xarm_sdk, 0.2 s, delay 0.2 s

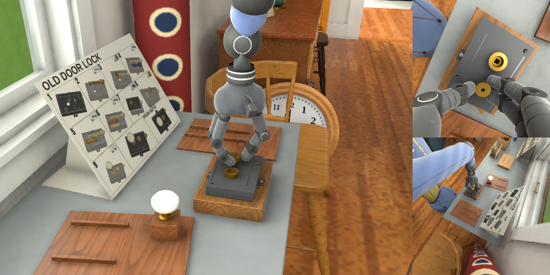R 655 -129 86, 1 1 -100, 99 16 1, 18, tips 0 -21 176, 15 19 178, -15 20 178. Base. Camera 760 706 580, -4 -88 -47, -100 4 0
arm.set_servo_cartesian([654.9, -128.6, 85.7, 179.6, -0.3, 99.1])
arm.set_gripper_position(101)
arm.move_thumb(0.0, -21.0, 176.3)
arm.move_index(15.2, 19.2, 177.5)
arm.move_middle(-15.2, 20.0, 178.0)
base.move(0.0, 0.0, 0.0)

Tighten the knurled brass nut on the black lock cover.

arm.set_servo_cartesian([654.8, -128.5, 85.8, 179.6, -0.3, 99.0])
arm.set_gripper_position(181)
arm.move_thumb(0.0, -27.8, 176.3)
arm.move_index(15.2, 27.1, 177.5)
arm.move_middle(-15.2, 26.9, 178.0)
base.move(-0.1, 0.1, 0.0)
